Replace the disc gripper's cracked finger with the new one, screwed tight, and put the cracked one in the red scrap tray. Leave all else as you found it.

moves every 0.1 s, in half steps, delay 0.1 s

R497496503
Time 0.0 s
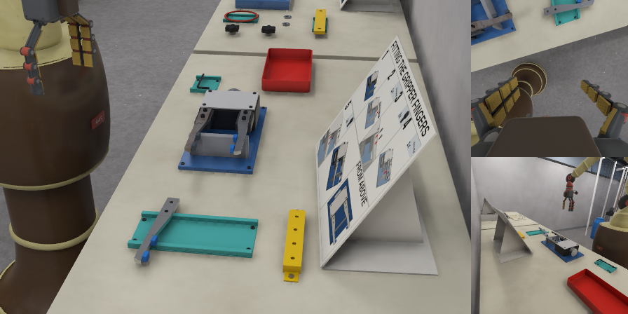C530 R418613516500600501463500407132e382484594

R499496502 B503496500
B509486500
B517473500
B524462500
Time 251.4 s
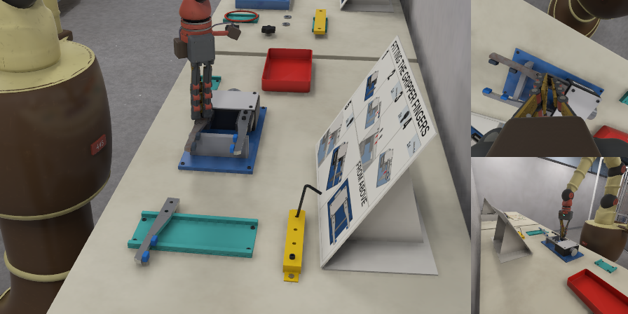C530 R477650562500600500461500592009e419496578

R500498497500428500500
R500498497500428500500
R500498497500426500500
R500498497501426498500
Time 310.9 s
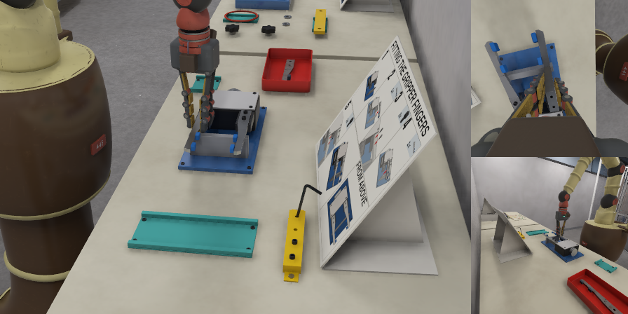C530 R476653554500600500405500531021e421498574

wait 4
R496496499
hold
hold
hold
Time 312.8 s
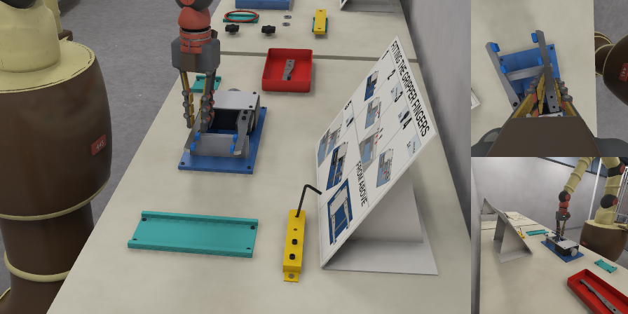C530 R476653553499600498405500532021e421498575

hold
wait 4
R497500500501500498515
hold
R497500500500500500500
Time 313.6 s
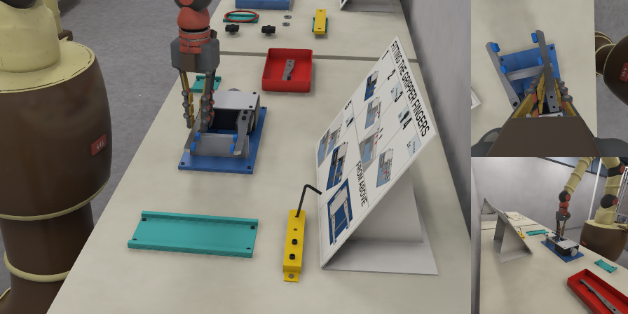C530 R476653553500600498405501532021e421498575

hold
hold
hold
hold
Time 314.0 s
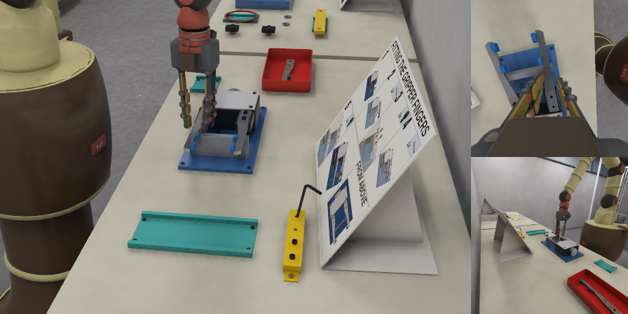C530 R476653554500600497405501532034e421498575

hold
R498498499
R498496499
R498492499
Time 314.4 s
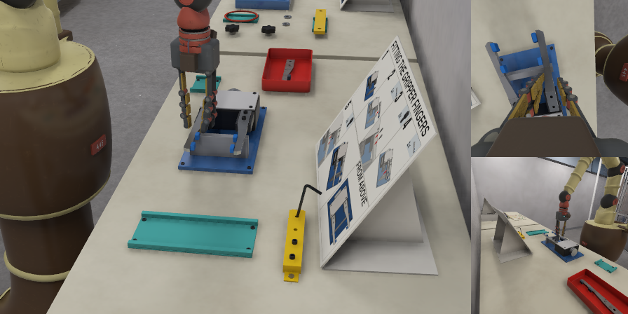C530 R476653554500600498405501532035e421498575

R498488499
R497484500
R497478500
R497470500
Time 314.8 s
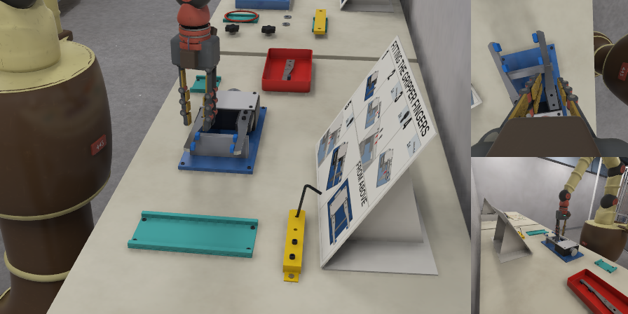C530 R476651554500600498405501532036e420497575

R497464500
R497470500
R498482499
hold
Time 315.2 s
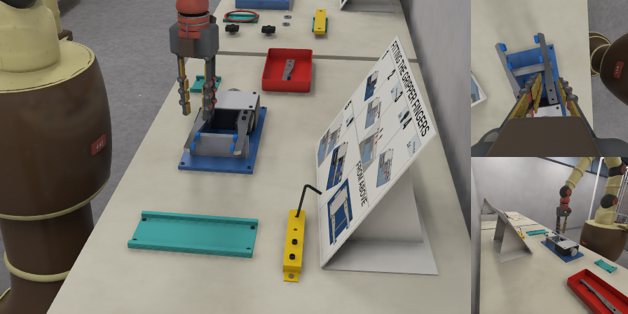C530 R476645554500600498405501532036e415494577

hold
hold
R499490492500498500500
R501480480501494498500
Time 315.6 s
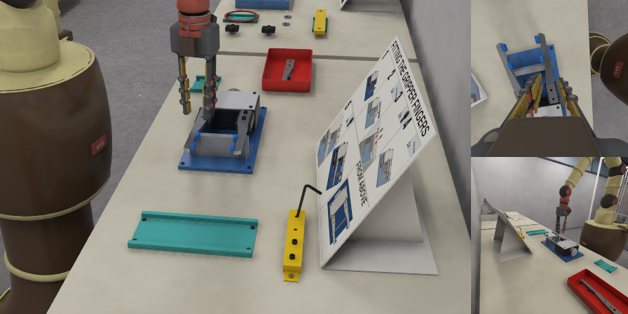C530 R476645554500600498405500531036e415494577

R505470468503490500500
R507466457503488500500
R513472446503482500500
R519482433503478500500
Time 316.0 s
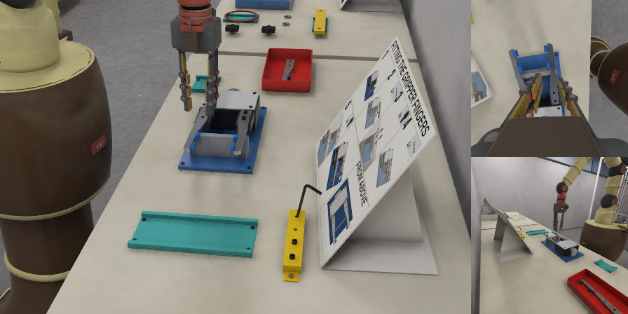C530 R478640548500600499403500525036e414492575

R523492418500472500500
R526496405500468500480
R526496399498468499500
R526496399498468499500
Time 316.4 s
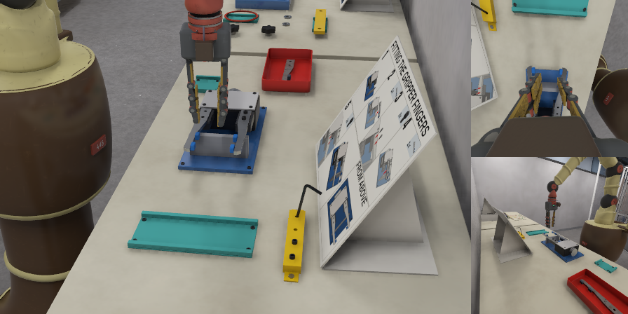C530 R484638528500600501400500502036e418495567

R527496401497468500500
R527498403497468500500
R532498407498468499500
R537496411498468499500
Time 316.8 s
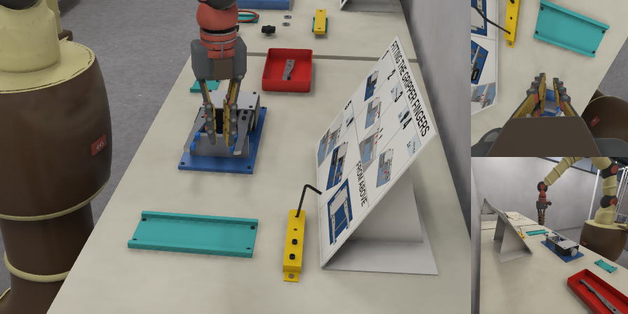C530 R491638507500600501402500478016e424501556

R539498418498466499500
R540500426498466499500
R538504428496466499500
R541508428496466499500
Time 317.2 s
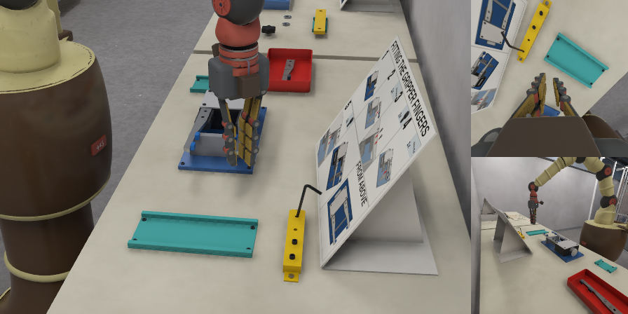C530 R498638491500600502410501457016e431509545

R544514430498466499500
R546518431498466499500
R546524437498466499500
R546528447498466499500
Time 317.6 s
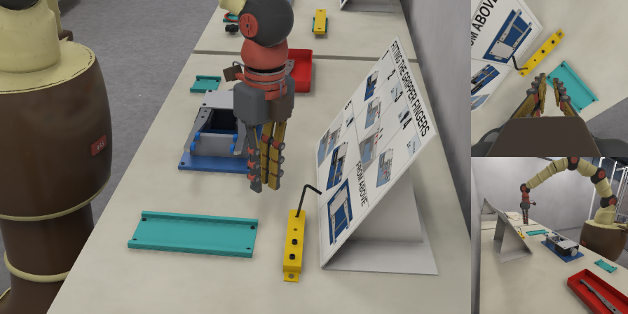C530 R509642473499600501426500433016e439521535

R544532461498468499500
R540532473497472497500
R531536487497480497500
R525538495498488499500
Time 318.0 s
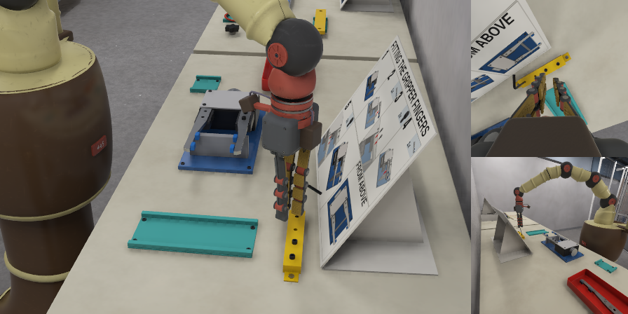C530 R519650465499600501442501418016e446534528

R518534500498492499500
R512526502
R506516502498498499500
R500510503
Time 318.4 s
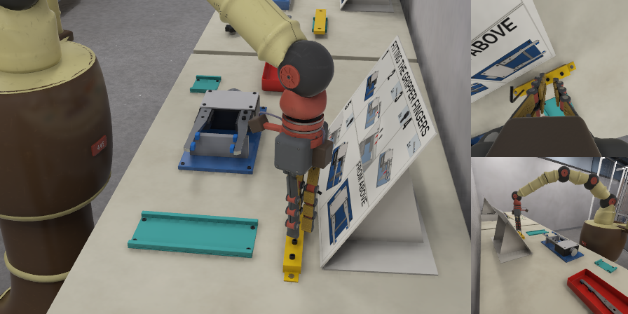C530 R522657464499600501447500415016e450542526

R499506504
R497504503
R497504503
R499504502
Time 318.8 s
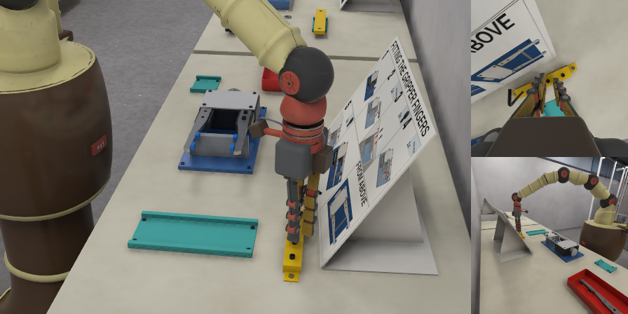C530 R522659464499600501447500415016e451543526

R500502503
R500500503
hold
hold
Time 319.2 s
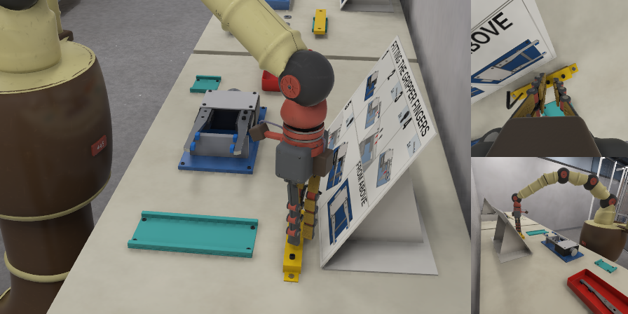C530 R523661464500600501447500415016e451544526

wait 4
R499496504
R499496507
hold
R499494504
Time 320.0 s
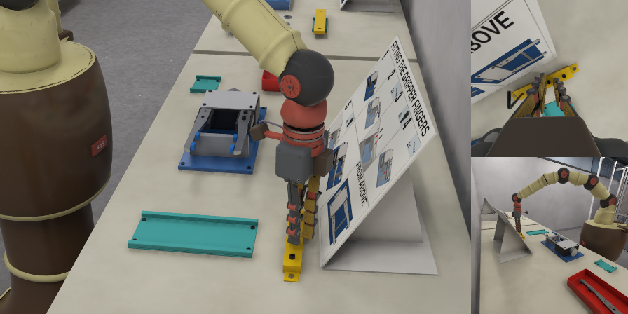C530 R523661464500600501447500415016e451544526

hold
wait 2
R497498503
R499500504
R499500504
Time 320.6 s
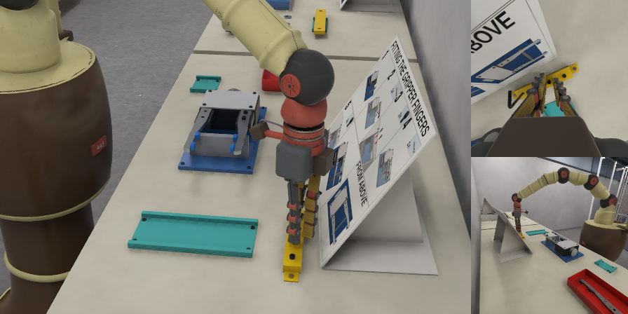C530 R523661464500600501447500415016e451544526

R500500503
R497502503
R497502503
R497502503
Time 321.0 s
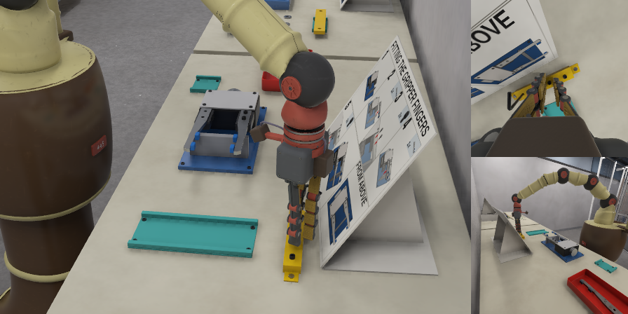C530 R523662465500600501447500415016e451545526

R497502503
R497502503
R497500503
R499500502
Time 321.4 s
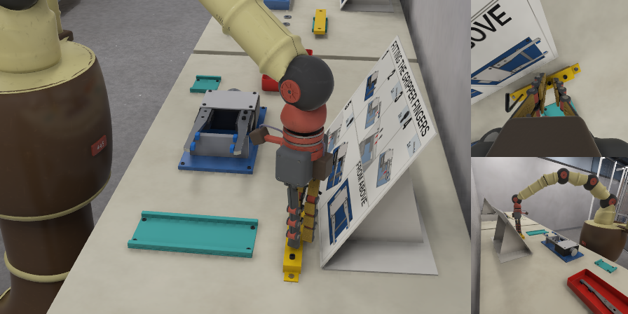C530 R523663465500600501447500415016e451545526

hold
hold
R499496504
hold
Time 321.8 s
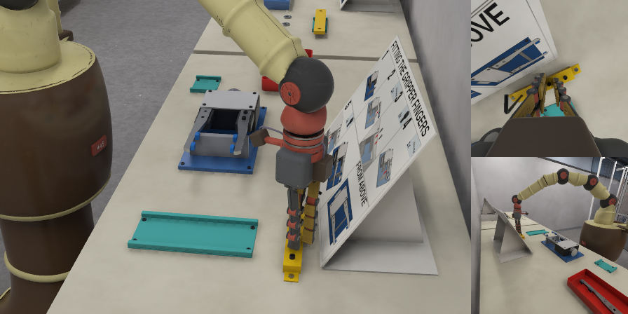C530 R523664464500600501447500415016e452546526

hold
hold
hold
hold
R497496503500500500491
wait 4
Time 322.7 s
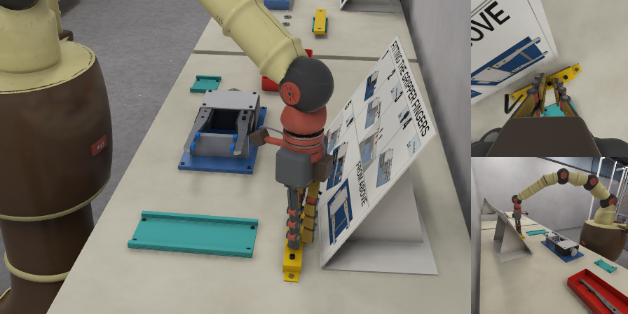C530 R523664465500600501447500415016e452546526

hold
hold
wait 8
R499494502
R499492502
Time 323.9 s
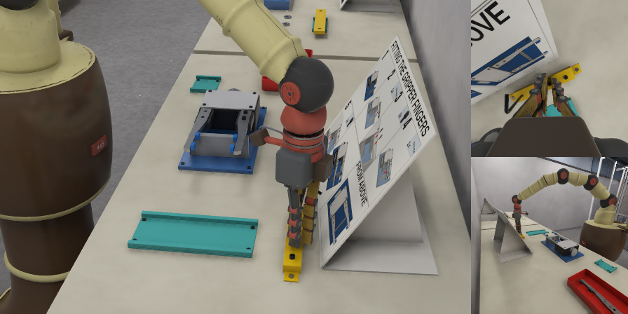C530 R523664465499600501447500415008e452546526

R497490503
R499490504
R499490504
R499488504
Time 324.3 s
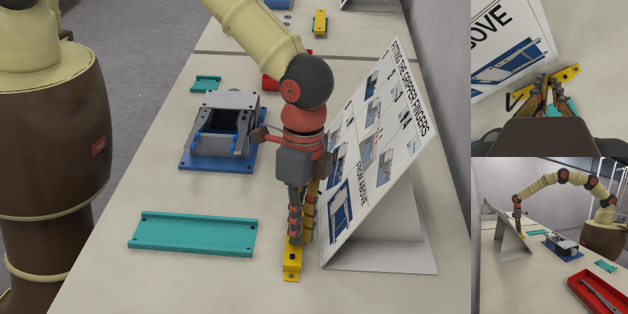C530 R523662465500600501447500415008e451545526

R497488503
R497486503
R499484502
R500482503
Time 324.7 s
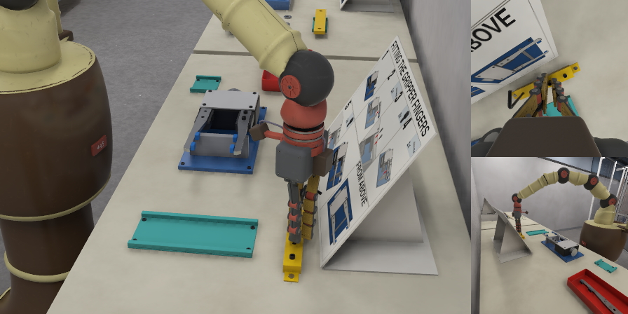C530 R523661465499600501447500415008e451544526

R500482503
R499482504
R497484503
hold
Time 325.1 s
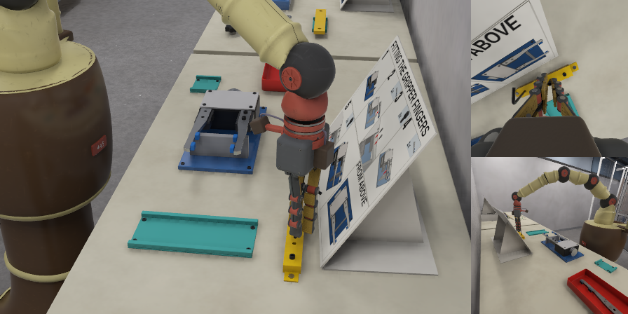C530 R523658465500600501447500415008e451542527

R499494502
hold
hold
hold
R495490503498496499500
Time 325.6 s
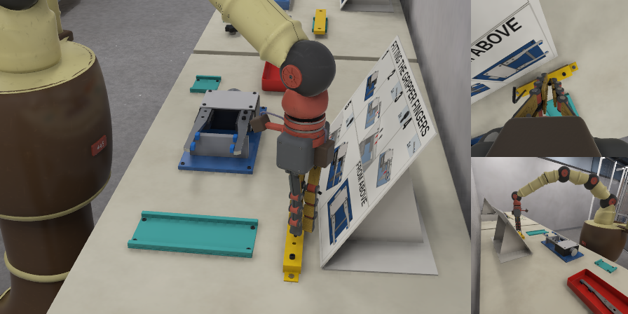C530 R523657465500600501447500415008e451542527

R492484504498494499500
R489476504500490500500
R489472504500488500500
R489468504500484500500
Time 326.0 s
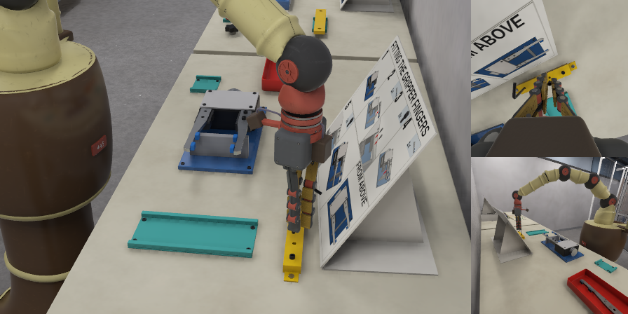C530 R522655465500600500451500413008e449540527

R485468506500482500500
R481468508500480500500
R480472509500476500500
R480474512500472500500
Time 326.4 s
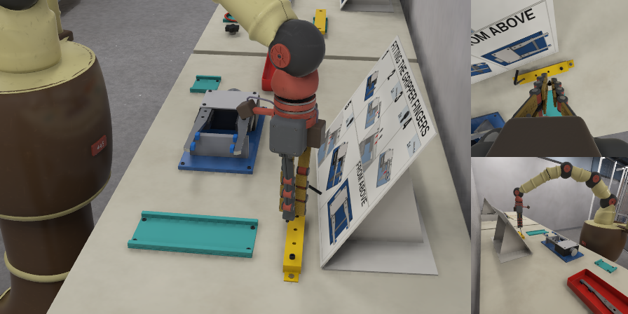C530 R519649466500600500463500407008e447534529

R477480515500470500500
R476482519500468500500
R475482524502466501500
R474480528502464501500
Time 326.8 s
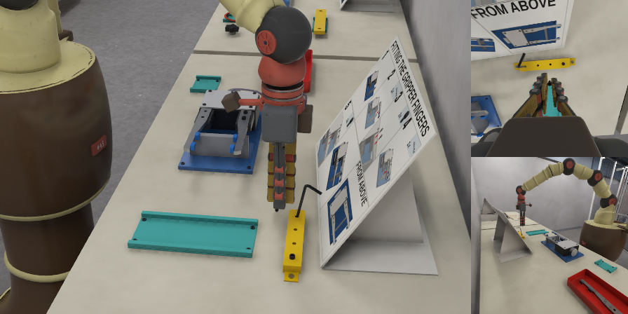C530 R514645468501600500484500401008e443528531

R473480532500462500500
R474482535500462500500
R475486537499462502500
R478486539500462500500
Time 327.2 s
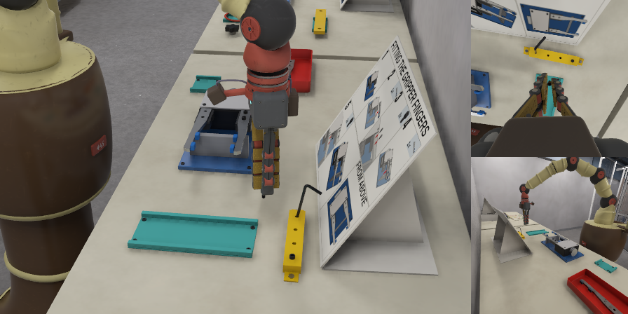C530 R509642474500600501512501401008e439521535

R479488542502462501500
R477488541500462500500
R478488539500462500500
R479490542500462500500
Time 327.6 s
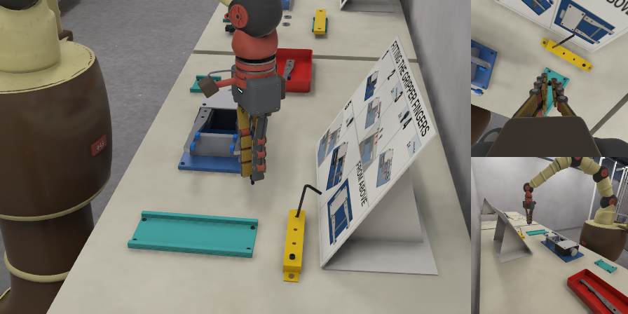C530 R505640482500600500540500408008e435515540

R480492543500462500500
R479494545502462501500
R479496545502462501500
R479496542500462500500
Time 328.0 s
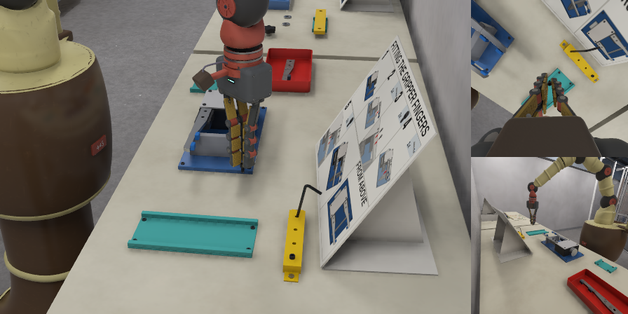C530 R500639491500600500564500423008e432510545

R479496542500462500500
R479496545500462500500
R479496550500462500500
R481494552500462500500
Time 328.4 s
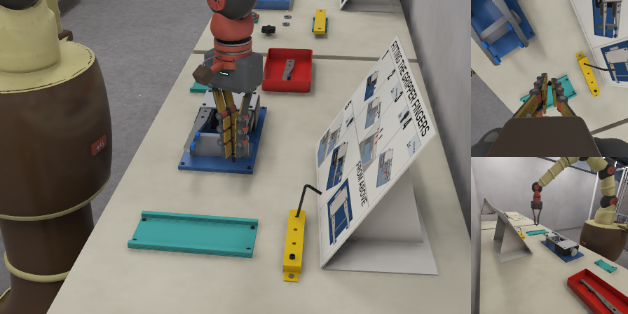C530 R496639500500600500583500445008e429506551

R481496552502462501500
R481498552502462501500
R483498553500462500500
R483496556500462500500
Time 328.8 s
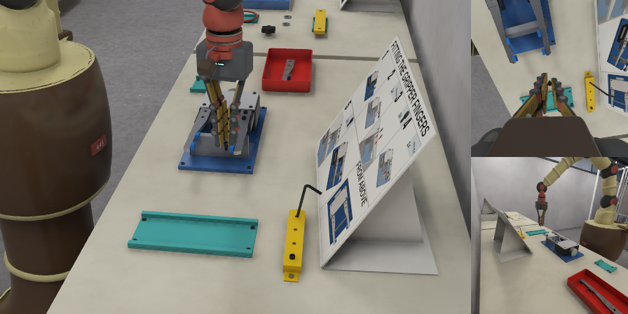C530 R492639511500600500596500471008e426502557

R480496559500462500500
R482498557500462500500
R483498556502462501500
R483498556502462501500
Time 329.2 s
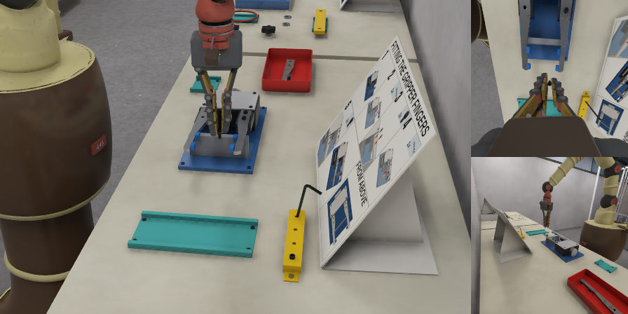C530 R489639523500600499600500499008e422498563

R482498557500462500500
R482498557500462500500
R482498557503462500500
R483498556503462500500
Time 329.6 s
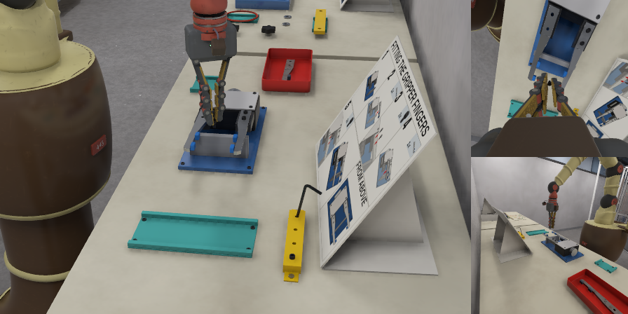C530 R485639535500600499596500528008e419495569

R481498554502462501500
R482496550500462500500
R482496547501464498500
R483498543503466500500
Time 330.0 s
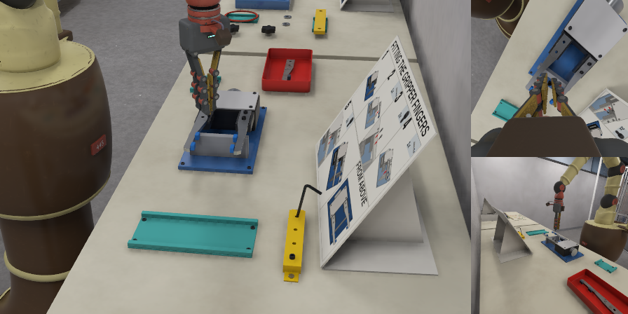C530 R482639547500600499584501554008e415493575

R485502537502470501500
R488508534500472500500
R489510530501476498500
R487510525503478500500
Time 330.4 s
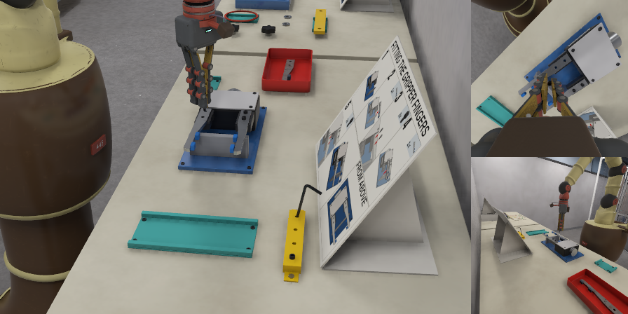C530 R479640556500600499569501572008e413492578

R488508521502480501500
R492506519500484500500
R495504516500488500500
R495502512501490498500
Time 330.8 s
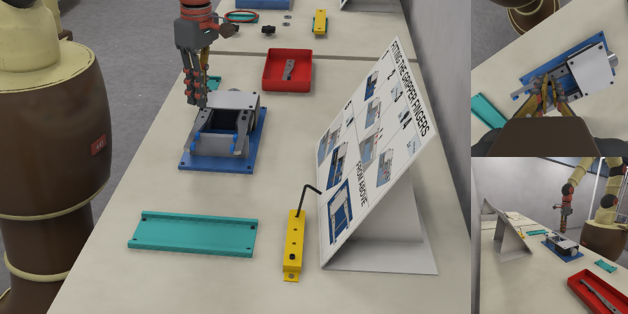C530 R477643561500600499558500582008e413492580

R495502509501492498500
R495504503
R496508499500498500500
R498508499
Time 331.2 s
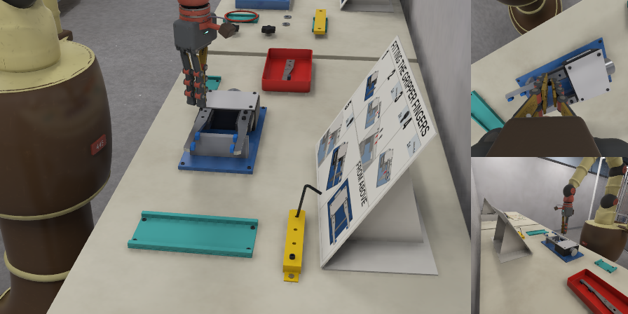C530 R477644563500600500553500585008e414493581

R497506500
R497504500
R496504499
R497502497
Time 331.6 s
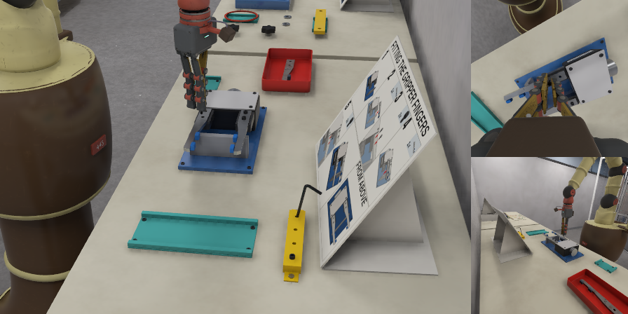C530 R477646563500600500553500585008e415494580

R497502497
hold
R497498500
hold
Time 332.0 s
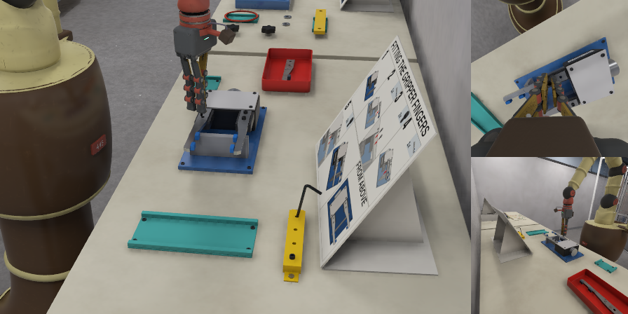C530 R477647563500600500553500585008e416494580

hold
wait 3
R497498495
hold
hold
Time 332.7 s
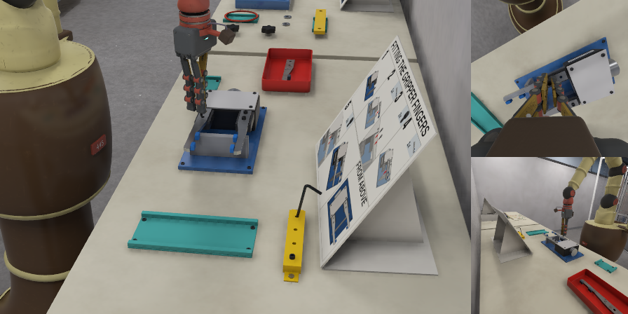C530 R477647563500600500553500585008e416494580

hold
R498498499
R500498497
R500500497
R500500497
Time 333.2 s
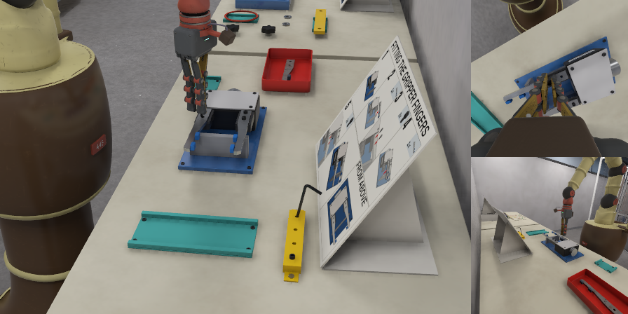C530 R477647563500600500553500585008e416494580

hold
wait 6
R499498502
hold
R500496503
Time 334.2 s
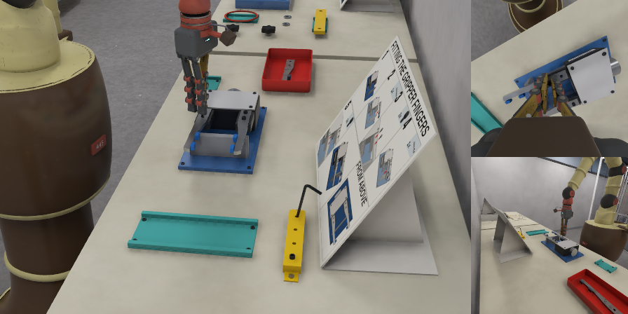C530 R477648563500600500553500585008e417495580

hold
R499496502
hold
hold
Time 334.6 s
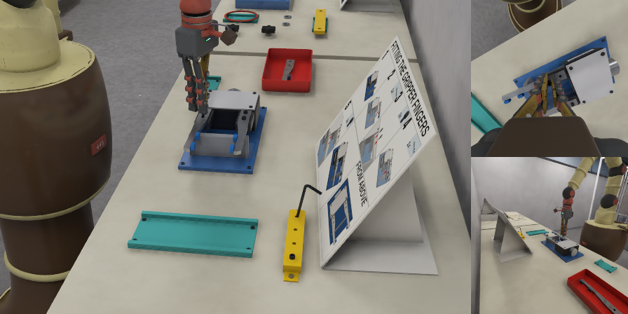C530 R478648563500600500553500585008e417495580

hold
hold
hold
hold
R497498497
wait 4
R496496499
hold
hold
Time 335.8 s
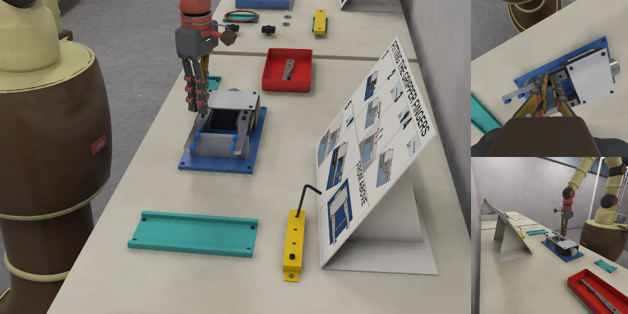C530 R477648563500600500553500585008e417495580

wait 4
R498498499
R498500499
hold
hold
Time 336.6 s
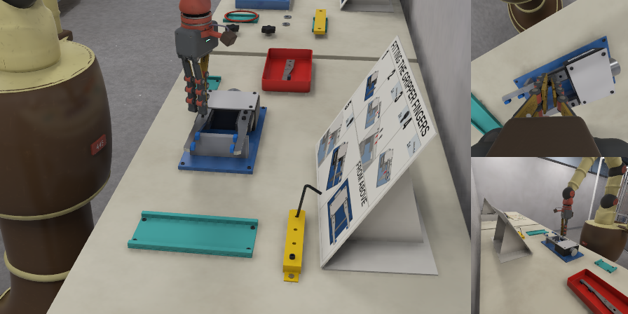C530 R477648563500600500553500585008e417495580

R496498499
hold
R498498499
R500498500
R498500499
